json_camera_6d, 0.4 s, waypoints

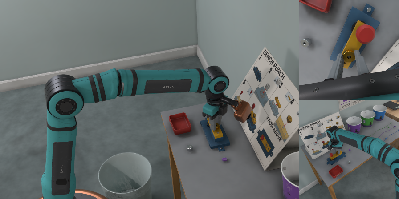R 265 100 1680, 11 77 62, 65 -53 54, 27. Camera 1228, -11 -77 -63
{"arm": {"position": [0.265, 0.100, 1.680], "rotation": [-0.750, -0.349, 0.562, 0.653, -0.529, 0.542], "gripper": 0.027}}

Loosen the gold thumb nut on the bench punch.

{"arm": {"position": [0.265, 0.100, 1.680], "rotation": [-0.970, 0.219, -0.103, -0.216, -0.594, 0.775], "gripper": 0.000}}
